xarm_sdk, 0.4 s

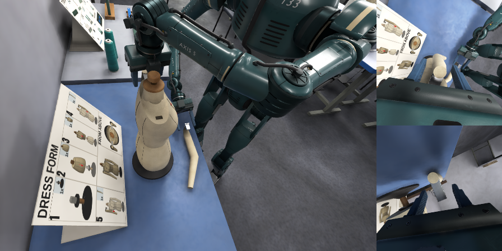R 299 -35 59, 30 89 -35, -90 39 21, 62. L 458 -103 335, -5 -22 -97, -98 19 1, 62. Base. Camera 691 291 704, -48 -39 -78, -76 63 16
right.set_servo_cartesian([299.5, -35.5, 58.6, 149.7, 65.9, -141.3])
right.set_gripper_position(478)
left.set_servo_cartesian([457.6, -102.9, 335.1, 179.3, -13.2, -100.8])
left.set_gripper_position(476)
base.move(0.0, 0.0, 0.0)

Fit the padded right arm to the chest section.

right.set_servo_cartesian([299.5, -35.5, 58.6, 149.8, 65.8, -141.3])
right.set_gripper_position(378)
left.set_servo_cartesian([455.7, -101.2, 362.8, 179.3, -13.2, -100.8])
base.move(0.0, -0.1, 0.0)
